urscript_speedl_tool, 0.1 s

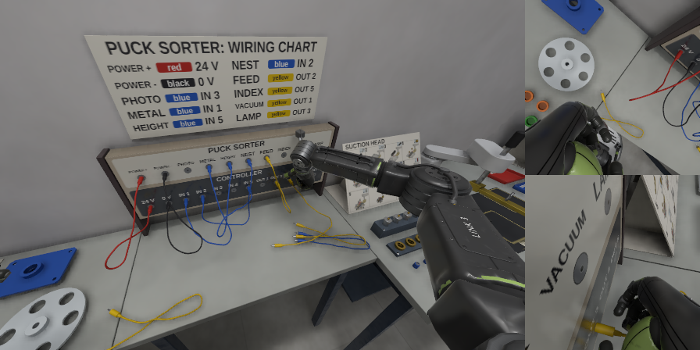R 121 458 590, -48 78 41, 88 42 22, 21, tips 19 21 107, 17 69 107, 6 44 76, -10 40 66, -22 39 59. L -380 281 136, 85 49 21, 53 -82 -23, 14, tips 17 -26 106, 17 -68 108, 7 -44 74, -10 -40 66, -21 -39 59. Base. Head -17 36. Camera 607, 0 59 81, 100 0 0

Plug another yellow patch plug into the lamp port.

speedl(in_tool([-0.112, -0.034, -0.116, 0.12, -0.19, -0.56]), a=5) # right
rq_move(205) # right
set_thumb([0.000, 0.000, 0.000]) # right
set_index([0.000, 0.000, 0.000]) # right
set_middle([0.000, 0.000, 0.000]) # right
set_ring([0.000, 0.000, 0.000]) # right
set_little([0.000, 0.000, 0.000]) # right
speedl(in_tool([-0.003, 0.003, 0.001, 0.00, 0.00, 0.00]), a=5) # left
rq_move(217) # left
set_thumb([0.000, 0.000, 0.000]) # left
set_index([0.000, 0.000, 0.000]) # left
set_middle([0.000, 0.000, 0.000]) # left
set_ring([0.000, 0.000, 0.000]) # left
set_little([0.000, 0.000, 0.000]) # left
set_base([0.000, 0.000, 0.00])
set_head([0.00, 0.00])
